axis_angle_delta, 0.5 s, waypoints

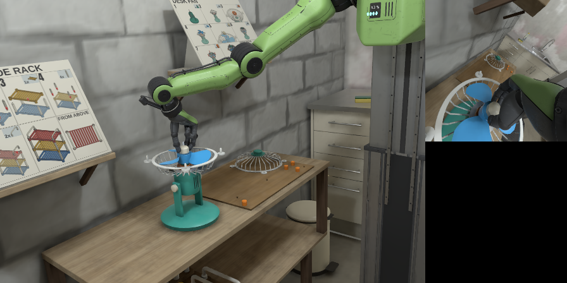R 477 -476 255, 8 -1 -100, -98 -16 -8, 28, tips 15 25 124, 24 67 125, 7 68 125, -11 44 55. Base. Camera 1194 503 613, -63 -73 -27, -74 67 -7

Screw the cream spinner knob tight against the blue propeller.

position: -0.1 0.0 0.0; rotation: 0.09 -0.08 0.99 39.0; gripper: 4.8; thumb: 0.0 -1.0 0.0; index: 0.0 1.0 0.0; middle: 0.0 1.0 0.0; ring: 0.0 -0.1 0.5
base: 0.0 0.0 0.0
